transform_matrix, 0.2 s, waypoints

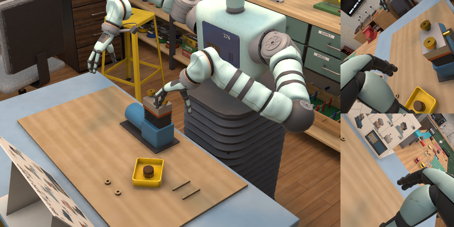R 473 -209 1049, 0 0 -100, 99 17 0, 81, tips 12 -10 103, 18 89 104, 3 89 105. L 449 152 1046, 0 0 -100, -49 87 0, 81, tips 13 11 103, 18 -88 104, 4 -90 105. Base. Camera 1161 1010 1767, -53 -65 -55, -78 63 1
right matrix: -0.165 0.986 -0.003 0.473 0.986 0.165 0.000 -0.209 0.000 -0.003 -1.000 1.049; gripper: 0.081; thumb: 0.012 -0.010 0.103; index: 0.018 0.089 0.104; middle: 0.003 0.089 0.105
left matrix: -0.872 -0.490 0.000 0.449 -0.490 0.872 -0.003 0.152 0.001 -0.003 -1.000 1.046; gripper: 0.081; thumb: 0.013 0.011 0.103; index: 0.018 -0.088 0.104; middle: 0.004 -0.090 0.105
base: 0.000 0.000 0.000

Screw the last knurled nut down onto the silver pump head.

right matrix: -0.165 0.986 -0.003 0.473 0.986 0.165 0.000 -0.208 0.000 -0.003 -1.000 1.049; thumb: 0.012 -0.011 0.104; middle: 0.003 0.090 0.105
left matrix: -0.638 -0.770 0.001 0.462 -0.770 0.638 -0.003 0.181 0.002 -0.002 -1.000 1.046; gripper: 0.080; index: 0.018 -0.089 0.104; middle: 0.004 -0.089 0.105
